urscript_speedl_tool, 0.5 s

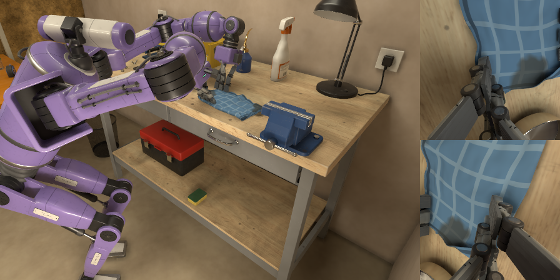R -8 480 1034, 30 90 33, -61 44 -66, 0. L 51 480 1150, -19 96 -21, -64 -28 -71, 0. Camera 1397, 0 55 84, 100 0 0

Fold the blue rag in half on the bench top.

speedl(in_tool([0.001, 0.000, 0.002, 0.00, 0.00, 0.00]), a=5) # right
rq_move(255) # right
speedl(in_tool([-0.002, -0.040, -0.009, 0.00, 0.00, 0.00]), a=5) # left
rq_move(255) # left
